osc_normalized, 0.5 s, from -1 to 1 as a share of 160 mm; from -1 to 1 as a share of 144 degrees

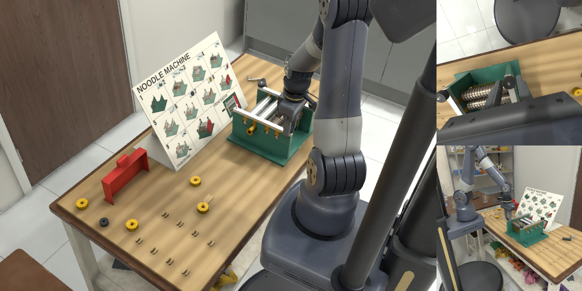R 260 -254 903, 0 0 -100, 5 100 0, 32. Base. Camera -36 744 1791, 35 -64 -69, -87 -49 1

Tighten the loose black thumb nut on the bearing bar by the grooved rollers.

[-0.001, 0.001, 0.003, 0.001, 0.002, 0.423, 0.41, 0.000, 0.000, 0.000]
